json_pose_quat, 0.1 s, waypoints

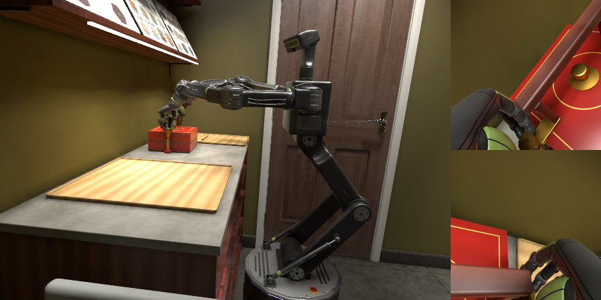R 679 -177 987, 0 1 -100, 88 -47 0, 13, tips 14 32 123, 24 59 124, -1 62 124, -10 43 56, -22 42 51. L 673 58 988, 0 0 -100, -94 35 0, 17, tips 15 -32 124, 22 -62 125, 6 -64 125, -10 -43 56, -22 -42 51. Base. Camera 289 1425 1196, 7 -97 -22, -100 -8 4
{"right": {"position": [0.679, -0.177, 0.987], "rotation": [0.003, -0.858, -0.514, -0.002], "gripper": 0.013, "thumb": [0.014, 0.032, 0.123], "index": [0.024, 0.059, 0.124], "middle": [-0.001, 0.062, 0.124], "ring": [-0.010, 0.043, 0.056], "little": [-0.022, 0.042, 0.051]}, "left": {"position": [0.673, 0.058, 0.988], "rotation": [0.001, 0.569, -0.822, 0.000], "gripper": 0.017, "thumb": [0.015, -0.032, 0.124], "index": [0.022, -0.062, 0.125], "middle": [0.006, -0.064, 0.125], "ring": [-0.010, -0.043, 0.056], "little": [-0.022, -0.042, 0.051]}, "base": [0.000, 0.000, 0.000]}

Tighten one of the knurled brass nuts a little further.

{"right": {"position": [0.679, -0.178, 0.988], "rotation": [0.001, -0.861, -0.509, -0.001], "gripper": 0.000, "thumb": [0.015, 0.038, 0.121], "index": [0.023, 0.058, 0.124], "middle": [0.000, 0.057, 0.122], "ring": [-0.011, 0.043, 0.056], "little": [-0.021, 0.041, 0.051]}, "left": {"position": [0.673, 0.059, 0.989], "rotation": [0.001, 0.575, -0.818, -0.001], "gripper": 0.003, "thumb": [0.014, -0.061, 0.111], "index": [0.021, -0.047, 0.119], "middle": [0.005, -0.048, 0.117], "little": [-0.021, -0.041, 0.051]}, "base": [0.000, 0.000, -0.001]}
